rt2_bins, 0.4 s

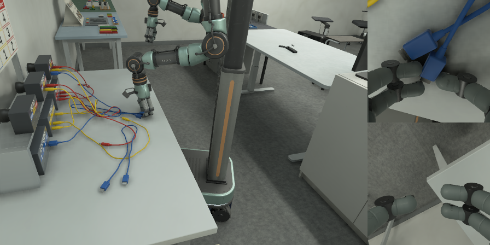R 350 -272 168, 8 1 -100, 14 99 2, 24, tips 0 -21 129, 12 20 130, -12 20 131. L 262 290 3, -14 3 -99, 56 -82 -10, 12, tips 0 16 130, 12 -15 131, -12 -11 130. Base. Camera 33 1250 580, 5 -85 -53, -99 -9 5

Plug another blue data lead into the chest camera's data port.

0 128 128 128 128 128 128 206 128 128 128 128 128 128 128 128 128 130 112 129 127 127 132 237 128 128 128 128 128 128 128 132 128 128 128 128
